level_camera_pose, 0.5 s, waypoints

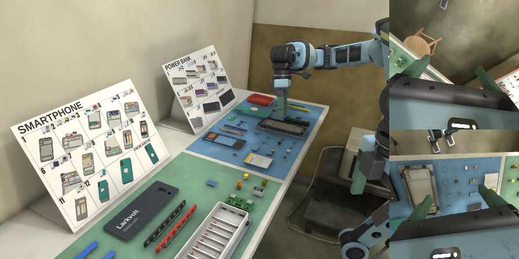R 323 475 1048, 4 95 -30, -36 -27 -89, 110. L 317 377 416, 0 100 0, 8 0 -100, 110. Base. Camera 1418, 0 46 89, 100 0 0
R581619512504595470464473411110 L579594354500600500508500400110 B500500500

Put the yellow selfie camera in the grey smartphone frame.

R571619488500600500492500400110
